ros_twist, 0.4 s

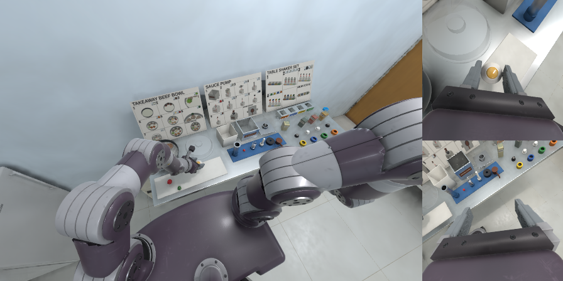R 101 -492 301, 59 -32 -75, -47 -88 0, 94. L 398 -113 79, 27 -55 -79, -89 -45 0, 47. Base. Camera 6 -30 884, 52 -21 -83, -38 -92 0

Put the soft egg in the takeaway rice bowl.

right_twist: {linear: {x: 0.002, y: 0.001, z: 0.000}, angular: {x: 0.00, y: 0.00, z: 0.00}}
right_gripper: {position: 0.094}
left_twist: {linear: {x: 0.141, y: 0.150, z: 0.056}, angular: {x: 0.00, y: 0.00, z: 0.00}}
left_gripper: {position: 0.046}
cmd_vel: {linear: {x: 0.000, y: 0.000}, angular: {z: 0.000}}
